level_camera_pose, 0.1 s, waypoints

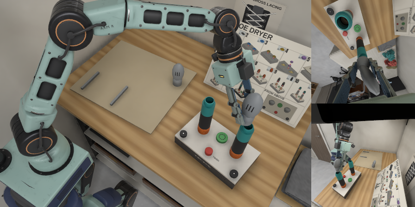R 238 658 443, 33 86 -38, 76 0 65, 42. Base. Camera 1746, -3 81 59, 100 4 0
R559664361533586462576500565042 B500500500

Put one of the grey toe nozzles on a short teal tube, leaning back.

R561665359531586459580500560031
